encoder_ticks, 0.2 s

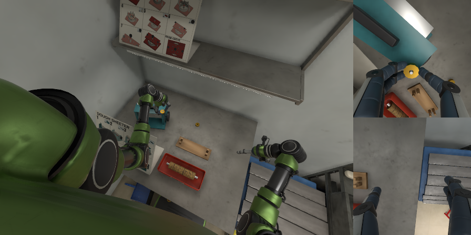R joints 12 6 97 41 -106 75, 518 -239 1029, 17 0 -98, 17 -98 3, 126, tips 0 -75 146, 12 74 147, -12 74 147. L joints 24 14 85 35 -79 118, 572 367 1020, 0 0 -100, 79 -61 0, 22, tips 0 20 145, 12 -18 146, -12 -19 147. Torso joints 842. Base. Head 26 57. Camera 98 31 1834, 48 24 -84, 44 -90 0
2188,2113,3150,2509,842,2896,126,0,-75,146,12,74,147,-12,74,147,2316,2208,3013,2444,1149,3394,22,0,20,145,12,-18,146,-12,-19,147,842,0,0,2048,2342,2699

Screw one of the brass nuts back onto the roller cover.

2188,2113,3150,2509,842,2896,126,0,-75,146,12,74,147,-12,74,147,2323,2232,2982,2481,1069,3275,7,0,7,140,12,-10,143,-12,-9,144,842,0,0,2048,2340,2699
